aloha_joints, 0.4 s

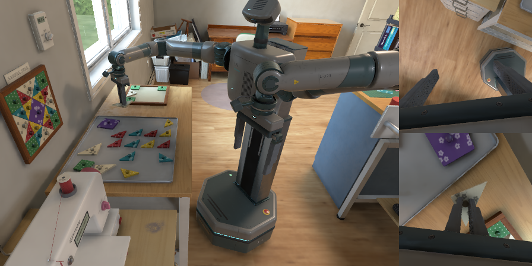R joints 79 64 -80 92 -95 91 14, 599 -488 923, 0 0 -100, 23 -97 0, 14. L joints -13 119 20 120 117 -80 36, 440 434 1118, 0 0 -100, 0 -100 0, 128. Torso joints 700. Base. Camera 897 840 1594, -45 -70 -56, -86 51 5
[-0.230, 2.074, 0.353, 2.096, 2.042, -1.403, 0.634, 1.00, 1.385, 1.124, -1.393, 1.610, -1.657, 1.582, 0.243, 0.11, 0.700, 0.000, 0.000, 0.000]

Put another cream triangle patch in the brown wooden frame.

[-0.232, 2.075, 0.354, 2.095, 2.041, -1.402, 0.634, 1.00, 1.334, 1.370, -1.374, 1.706, -1.624, 1.547, 0.263, 0.06, 0.700, 0.000, 0.000, 0.000]
